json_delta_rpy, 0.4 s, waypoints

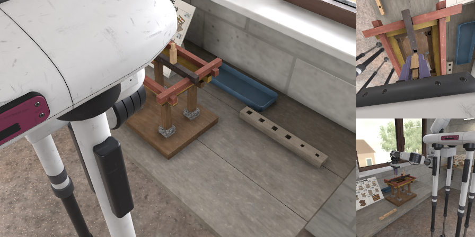R 558 280 340, 0 0 -100, 100 0 0, 15. Base. Camera -30 -476 925, 48 51 -72, 72 -69 -1

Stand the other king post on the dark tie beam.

{"arm": {"position": {"x": -2.8, "y": 2.8, "z": -15.0}, "rotation": {"roll": 0.1, "pitch": 0.2, "yaw": 0.0}, "grip": 0.00}}
